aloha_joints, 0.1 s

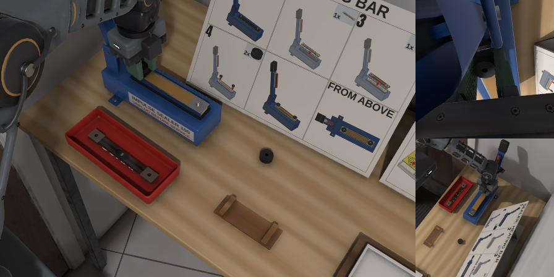R joints -18 34 85 0 61 -70, 552 162 92, 0 0 -100, 100 -3 0, 24. Torso joints 405. Camera 106 -375 815, 45 37 -81, 65 -76 2
[-0.317, 0.591, 1.479, 0.002, 1.069, -1.222, 0.25, 0.405]

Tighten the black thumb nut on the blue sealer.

[-0.317, 0.589, 1.483, 0.000, 1.067, -0.742, 0.19, 0.405]
